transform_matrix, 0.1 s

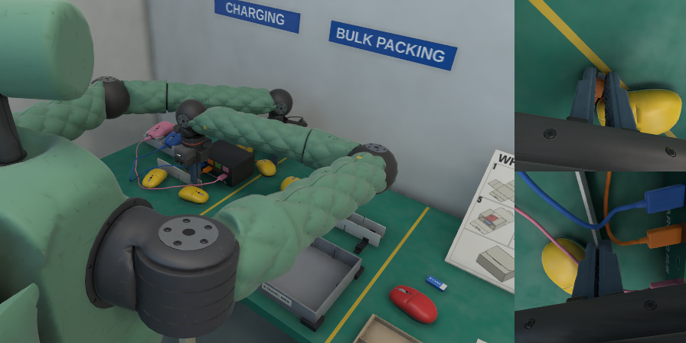R 654 61 38, 0 0 -100, 95 -30 0, 1. L 891 -115 13, 0 -1 -100, -96 -28 0, 11. Base. Camera -251 -452 750, 79 27 -55, 35 -93 4
right matrix: 0.298 0.955 -0.002 0.654 0.955 -0.298 -0.005 0.061 -0.005 -0.001 -1.000 0.038; gripper: 0.001
left matrix: 0.280 -0.960 0.001 0.891 -0.960 -0.280 -0.006 -0.115 0.006 0.000 -1.000 0.013; gripper: 0.011
base: 0.000 0.000 0.000

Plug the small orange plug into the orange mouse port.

right matrix: 0.298 0.955 -0.002 0.654 0.955 -0.298 -0.004 0.061 -0.004 -0.001 -1.000 0.038; gripper: 0.000
left matrix: 0.280 -0.960 0.003 0.892 -0.960 -0.280 -0.007 -0.115 0.007 -0.001 -1.000 0.012; gripper: 0.000
